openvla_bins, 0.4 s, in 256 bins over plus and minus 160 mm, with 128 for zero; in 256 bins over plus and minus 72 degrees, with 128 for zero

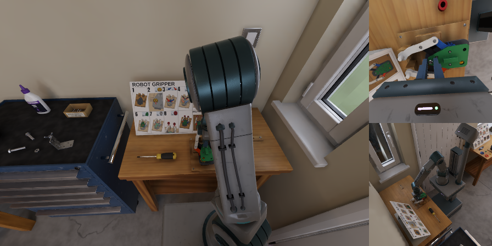R 103 97 737, -1 69 73, -3 73 -69, 14. Base. Camera 683, 0 -68 -73

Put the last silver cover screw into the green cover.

138 111 114 128 122 122 32 128 128 128
